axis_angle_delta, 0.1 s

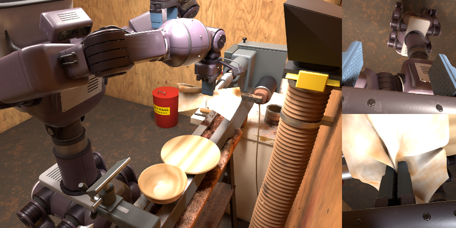R 599 166 228, 1 -1 -100, 0 -100 1, 3. L 402 221 428, 0 0 -100, 0 -100 0, 94. Camera 878 -586 605, -43 75 -51, 87 48 -2

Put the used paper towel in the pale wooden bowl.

right position: 0.0 0.0 -0.5; gripper: 0.6
left position: 0.1 0.0 0.0
